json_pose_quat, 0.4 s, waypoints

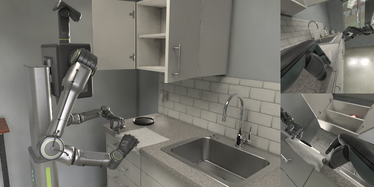R 348 -253 949, 73 42 -53, 46 27 85, 7, tips 18 38 148, 18 74 149, 7 52 88, -12 48 78, -25 47 71. L 416 31 922, -18 -59 -79, -46 76 -46, 0, tips 25 -53 96, 21 -56 148, 7 -51 89, -12 -48 79, -26 -46 71. Camera -366 -1329 1530, 57 80 -20, 81 -58 0
{"right": {"position": [0.348, -0.253, 0.949], "rotation": [0.243, 0.435, 0.759, 0.419], "gripper": 0.007, "thumb": [0.018, 0.038, 0.148], "index": [0.018, 0.074, 0.149], "middle": [0.007, 0.052, 0.088], "ring": [-0.012, 0.048, 0.078], "little": [-0.025, 0.047, 0.071]}, "left": {"position": [0.416, 0.031, 0.922], "rotation": [0.158, 0.201, -0.925, 0.283], "gripper": 0.000, "thumb": [0.025, -0.053, 0.096], "index": [0.021, -0.056, 0.148], "middle": [0.007, -0.051, 0.089], "ring": [-0.012, -0.048, 0.079], "little": [-0.026, -0.046, 0.071]}}

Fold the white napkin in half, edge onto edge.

{"right": {"position": [0.352, -0.250, 0.940], "rotation": [0.254, 0.440, 0.746, 0.431], "gripper": 0.010, "thumb": [0.018, 0.035, 0.148], "index": [0.018, 0.076, 0.149], "middle": [0.007, 0.052, 0.089]}, "left": {"position": [0.414, 0.032, 0.933], "rotation": [0.156, 0.200, -0.925, 0.282], "thumb": [0.026, -0.052, 0.096], "index": [0.020, -0.054, 0.148], "middle": [0.007, -0.051, 0.088], "little": [-0.027, -0.046, 0.072]}}
